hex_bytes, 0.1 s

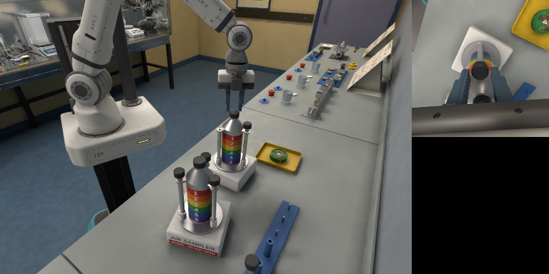R 93 358 713, 0 100 0, 100 0 -3, 30. Base. Camera 613, 0 56 83, 100 0 0

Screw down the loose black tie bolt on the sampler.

8007FF8148037FE528BAA800800800
